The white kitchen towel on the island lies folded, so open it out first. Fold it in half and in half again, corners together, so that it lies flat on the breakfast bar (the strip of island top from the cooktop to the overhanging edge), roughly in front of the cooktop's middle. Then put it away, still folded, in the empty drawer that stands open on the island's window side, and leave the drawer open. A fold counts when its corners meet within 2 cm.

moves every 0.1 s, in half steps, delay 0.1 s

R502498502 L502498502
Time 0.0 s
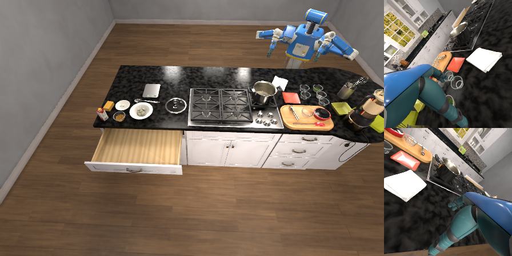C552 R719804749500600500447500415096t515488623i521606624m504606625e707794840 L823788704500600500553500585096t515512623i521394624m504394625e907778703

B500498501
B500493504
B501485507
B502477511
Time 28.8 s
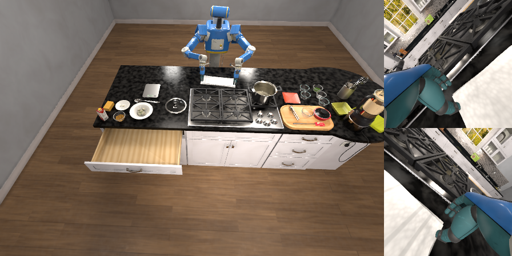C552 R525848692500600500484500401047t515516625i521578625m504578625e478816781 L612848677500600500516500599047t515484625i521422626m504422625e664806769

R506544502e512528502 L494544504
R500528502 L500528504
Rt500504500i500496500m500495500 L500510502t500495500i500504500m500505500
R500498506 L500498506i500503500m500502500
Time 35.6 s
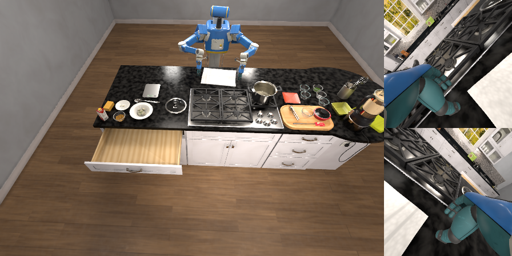C552 R515832699500600500483500401047t515516624i521578626m504578625e466800787 L625831680500600500517500599047t515484624i521422625m504422625e673799773

R500498500
hold
R500496500 L500498502
L500498502
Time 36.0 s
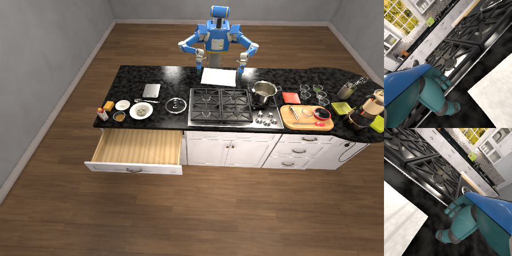C552 R515832698500600500483500401047t515516624i521578626m504578625e467800787 L624832680500600500517500599047t515484624i521422625m504422625e673799773

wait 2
R500498502
hold
R510510498 L490510502
R530534489 L472534501500498500500
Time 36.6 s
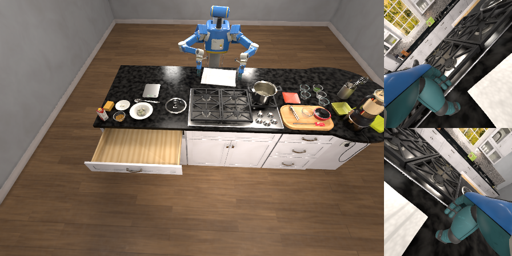C552 R515832698500600500483500401047t515516624i521578626m504578625e467800786 L624832680500600500517500599047t515484624i521422625m504422625e673799773

R546556481500498500500 L456556499
R551564475 L452564497500498500500
R546564477500498500500 L458564499
R536560483 L466558503
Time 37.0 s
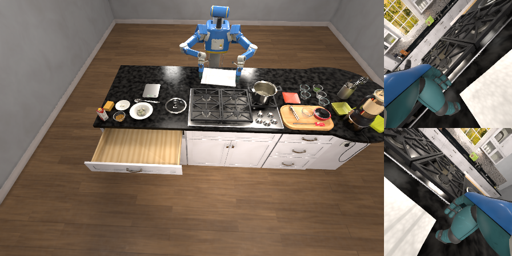C552 R523843694500600501484501401047t515516624i521578626m504578625e474806782 L616843679500600501515500599047t515484624i521422625m504422625e668805771

R522554492498498500500 L478554502
R512552500 L488552504
R504538502e508530502 L496538502
Re506522502 L500520502
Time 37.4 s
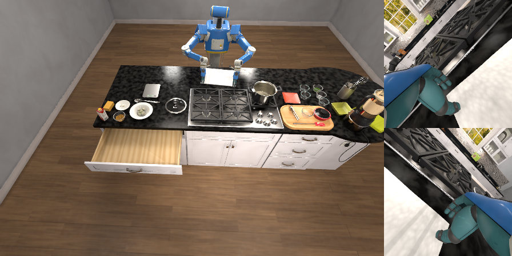C552 R527854692500600500485500401047t515516624i521578626m504578625e476811781 L612854679500600500515500599047t515484624i521422625m504422625e666810771

R500502504t501503500i500498500m500499500 L500504504500498500500t500497500i500501500m500501500
R500500508t501508499i500495499m500498499 L502500508t501492500i500504500m500502500
R500500510t501505500i500494500m500495500 L502500510t500495500i500505500m500505500
R500500510t500504500i500495500m500495500 L502500510t501496500i500505500m500505500
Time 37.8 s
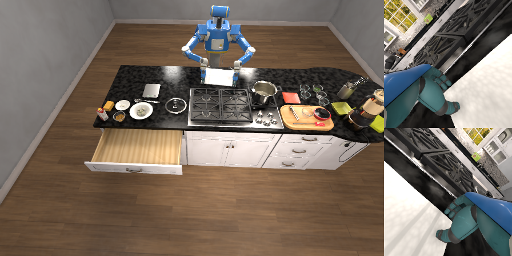C552 R527855693500600500485500401041t515520624i521574625m504576625e476812781 L613855680500600500514500599041t515481624i521425625m504424625e667810771

R500500510t500510500i500491500m500489500 L502500512t500493500i500508500m500509500
R502500510t500503500i500497500m500499500 L502500512t500496500i500503500m500501500
R500500512t501508499i500494499m500498499 L502500512t501491499i500506499m500502499
R500500510t501512498i500492498m500497499 L502500512t501488497i499508498m500504498
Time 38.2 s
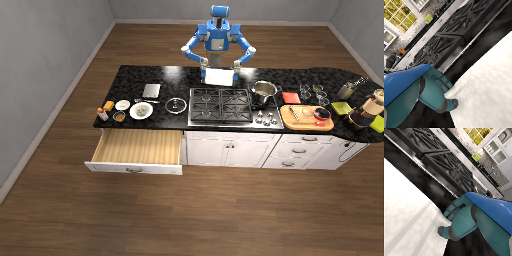C552 R528855694500600500485500401027t515526624i521567625m504569625e475812782 L613855682500600500515500599028t515474624i521431625m504430625e668811772

R502498512t501510498 L502500512
R502498510t500508498i500494498m500496499 L502498510t501493499i500505499
R502498508t500505498i500496499m500496499 L500498508m500502500
Rm500497500 L500496506t500497500i500503500m500502501
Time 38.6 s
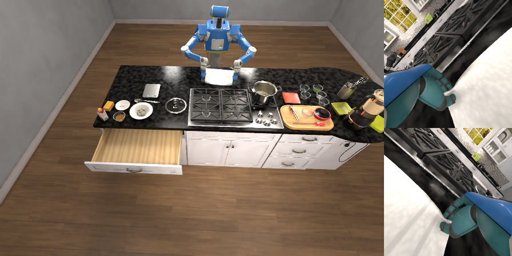C552 R528855696500600500485500401010t516537622i521559623m504565624e474812783 L613856684500600500514500599011t516463622i521439624m504434623e670811773

Rt500503500 Lt500497499m500503500
Ri500497500m500499500 Lt500497499i500504499m500503500
Rt500503500i500496500m500498500 Lt500496499m500503499
Rt500504499 Lm500502500
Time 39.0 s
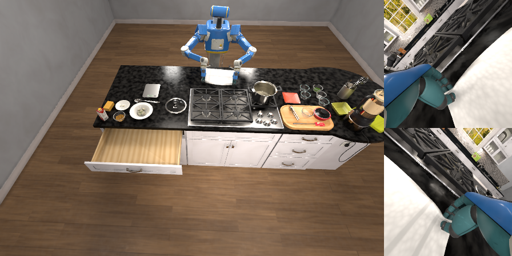C552 R528855696500600500485500401007t516538622i521558624m504562624e474812783 L613856684500600500514500599006t516461621i521441624m504438624e670811773

Rt500505499i499495499m500497500 Li500503499m500502500
R500494506 L500494504i500504499
R502472516t500506498i499494498m500497499 L502472516t500496499m500502500
R505448530 L505448530e522474508
R507432542 L509432544498500500500i499505499e532468513
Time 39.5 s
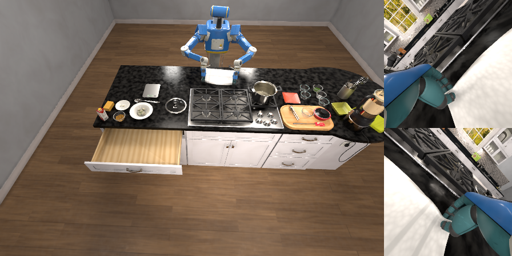C552 R528853698500600500485500401004t516539622i520558624m504559624e473810783 L613853685500600500514500599005t516460622i521441624m504440624e672809774

R509432556 L511432554t500496499e538466519
R511436568498500500500m500499500 L511436568498500500500t500495499m500501500e545472527
R514444578496500500500 L514444578496500500500m500502500
R514458586496500500500 L514458586i500506499
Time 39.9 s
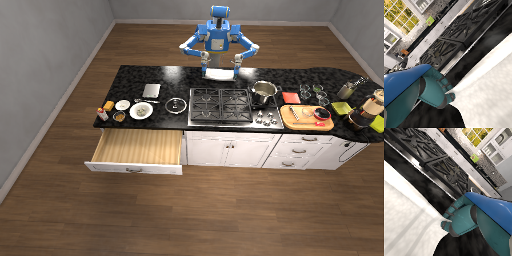C552 R530840709500600499485499401004t515539622i520558624m504559624e468806787 L615841696500600498514502599004t516460622i520442624m504440624e681803779

R514474590496500500500 L516474590496500502500t501494498i500506498m500502499
R516494590 L516494590i500507498m500502499
R516514590498500502500 L516514590t500493498m500502499
R516528588 L516528588500500500500
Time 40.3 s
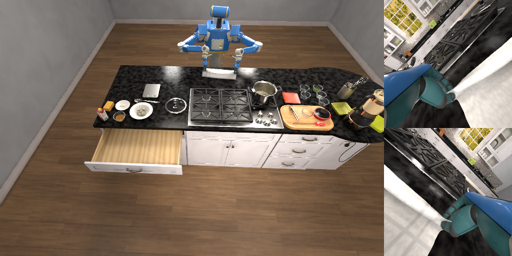C552 R533837726500600495485495401004t515539622i520558624m504559624e463805791 L618837713499600495514505599004t516460622i521442625m504441624e692801789

R514532582 L514534582
R509522556500500500500 L509524556
R505510524 L503508524500500500500m500502500
hold
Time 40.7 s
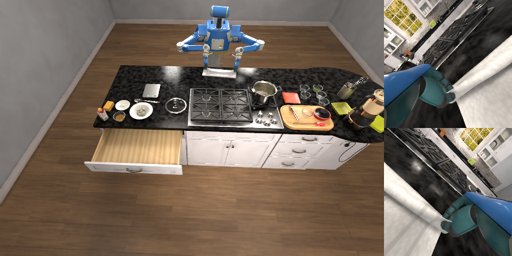C552 R535842739499600494485494401004t515539622i520558624m504559624e461807794 L621842726499600495514505599003t516460622i521442625m504442624e697802796

hold
Lt500493498i500507498m500502499
hold
Li500508498
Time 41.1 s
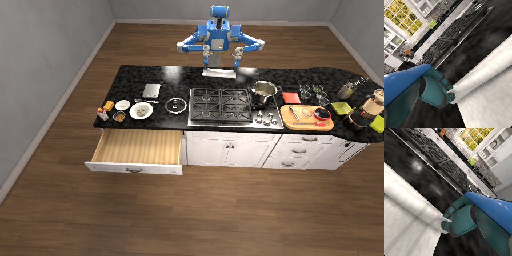C552 R535842738499600495485495401004t515539622i520558624m504559624e461807794 L621843726499600495514505599003t516460623i521442625m504442624e697802796

Lt500492497m500502499
Li499508497m500503499
R502506512 L502506512
R507524532 L509522532
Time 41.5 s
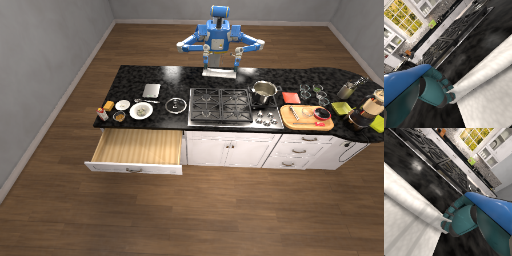C552 R535842738499600495485495401004t515539622i520558624m504559624e461807794 L621843726499600495514505599003t516460623i521443625m504443624e697802796

R511538550 L515538548500502500500
R513542556 L517542552
R511534546502500500500t501505499 L513534544502500500500t501493498i500507498m501502500e517496528
R507518530508502498500t500500501i500498500m500501501 L507518530508500498500t500499500i500503499m500499500
